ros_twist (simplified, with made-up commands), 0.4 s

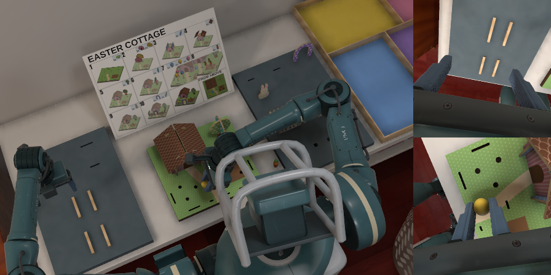R 360 25 89, 5 31 -95, 99 -13 1, 22. L 451 419 216, 0 0 -100, 1 -100 0, 90. Base. Camera -272 242 1614, 45 -16 -88, -41 -91 -4

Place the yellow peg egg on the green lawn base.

right_twist: {linear: {x: 0.010, y: 0.094, z: -0.015}, angular: {x: 1.04, y: -0.23, z: -0.32}}
right_gripper: {position: 0.000}
left_twist: {linear: {x: 0.000, y: 0.000, z: 0.000}, angular: {x: 0.00, y: 0.00, z: 0.00}}
left_gripper: {position: 0.090}
cmd_vel: {linear: {x: 0.000, y: 0.000}, angular: {z: 0.000}}
